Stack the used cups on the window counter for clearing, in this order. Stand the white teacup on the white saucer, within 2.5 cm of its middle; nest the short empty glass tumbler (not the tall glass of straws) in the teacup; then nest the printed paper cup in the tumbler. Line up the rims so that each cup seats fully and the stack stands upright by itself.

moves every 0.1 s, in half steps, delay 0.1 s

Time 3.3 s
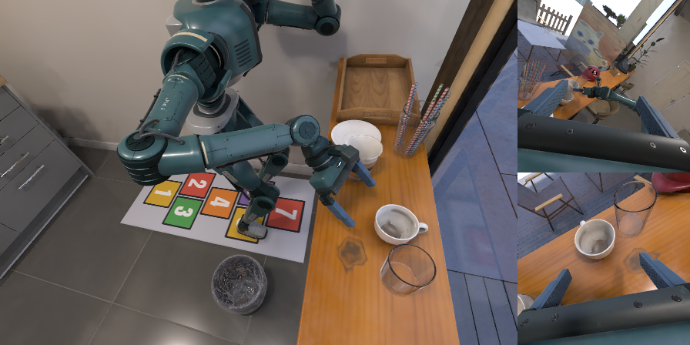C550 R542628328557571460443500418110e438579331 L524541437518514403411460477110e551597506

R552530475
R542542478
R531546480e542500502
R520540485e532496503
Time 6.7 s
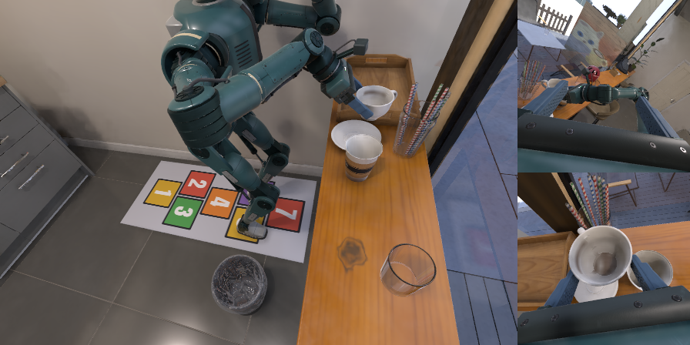C550 R556606389570571492489500401080e469562337 L524541437518514403411460477110e551597506

R512574545501488498500
R506588526500488500500 L500500500
R502584511500490500500
R501572503500494500504e510532500
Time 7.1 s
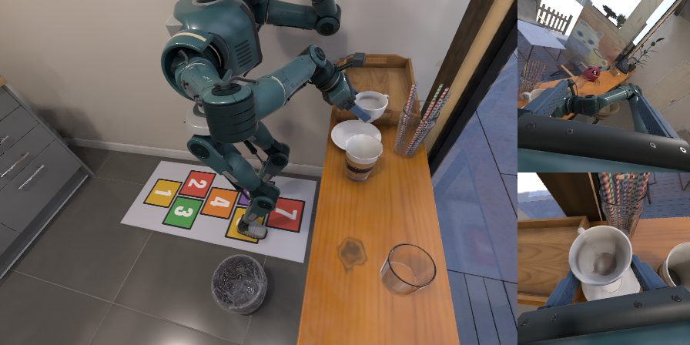C550 R559622400570571499499500400080e480567340 L524541437518514403411460477110e551597506

R500550500
R498530499
R498512499
hold
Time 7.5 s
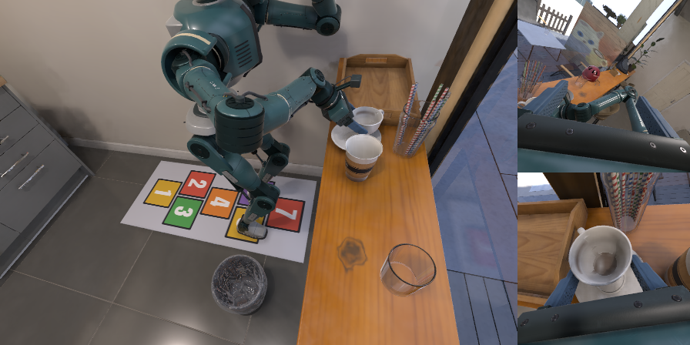C550 R559634401570571501502500400080e481572340 L524541437518514403411460477110e551597506

hold
R491498499
R481500499
R477506498
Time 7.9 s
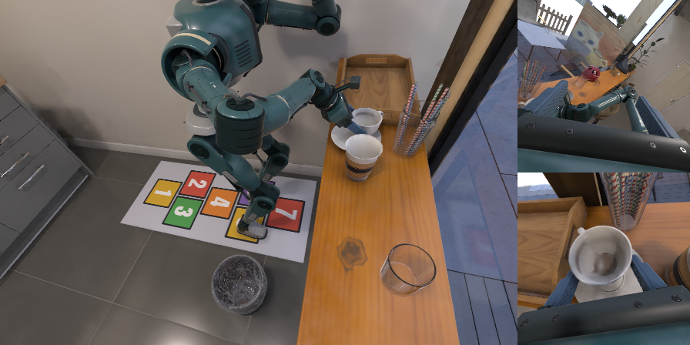C550 R558634401570571501501500400080e481573340 L524541437518514403411460477110e551597506

R475514497
R484520499
R494522501
R500518500
